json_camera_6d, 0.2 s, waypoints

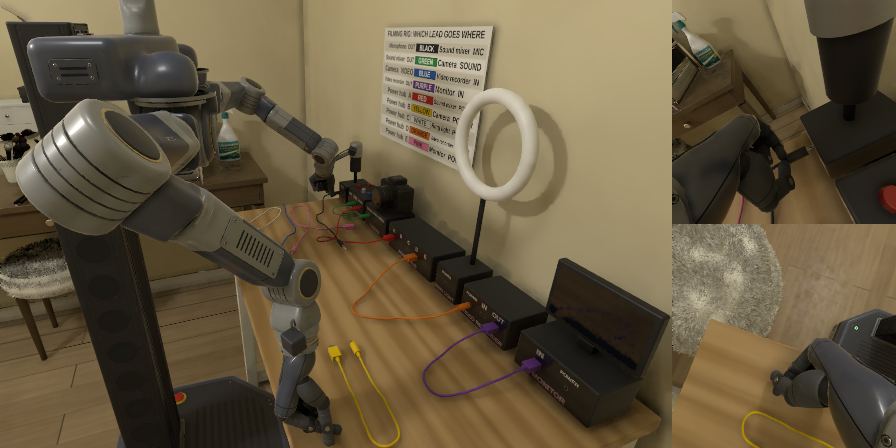R -5 310 613, 68 71 16, -73 69 4, 0, tips 30 55 118, 19 39 121, 6 45 63, -10 43 56, -22 42 51. L -20 -100 1479, 21 85 49, 38 39 -84, 0, tips 18 -37 105, 19 -52 107, 7 -43 66, -10 -40 59, -21 -40 53. Base. Camera 567, 0 -91 -43
{"right": {"position": [-0.005, 0.310, 0.613], "rotation": [0.078, 0.142, -0.987, -0.726, 0.686, 0.042], "gripper": 0.000, "thumb": [0.030, 0.055, 0.118], "index": [0.019, 0.039, 0.121], "middle": [0.006, 0.045, 0.063], "ring": [-0.010, 0.043, 0.056], "little": [-0.022, 0.042, 0.051]}, "left": {"position": [-0.020, -0.100, 1.479], "rotation": [0.900, -0.363, 0.241, 0.381, 0.389, -0.839], "gripper": 0.000, "thumb": [0.018, -0.037, 0.105], "index": [0.019, -0.052, 0.107], "middle": [0.007, -0.043, 0.066], "ring": [-0.010, -0.040, 0.059], "little": [-0.021, -0.040, 0.053]}, "base": [0.000, 0.000, 0.000]}

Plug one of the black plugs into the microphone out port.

{"right": {"position": [-0.005, 0.310, 0.613], "rotation": [0.078, 0.142, -0.987, -0.726, 0.686, 0.042], "gripper": 0.000, "thumb": [0.022, 0.077, 0.105], "index": [0.025, 0.015, 0.102], "middle": [0.006, 0.045, 0.063], "ring": [-0.011, 0.043, 0.055], "little": [-0.021, 0.042, 0.051]}, "left": {"position": [-0.020, -0.100, 1.479], "rotation": [0.901, -0.363, 0.239, 0.380, 0.389, -0.839], "gripper": 0.000, "thumb": [0.019, -0.048, 0.100], "index": [0.021, -0.043, 0.102], "middle": [0.007, -0.044, 0.064], "ring": [-0.010, -0.041, 0.057], "little": [-0.021, -0.041, 0.051]}, "base": [0.000, 0.000, 0.000]}
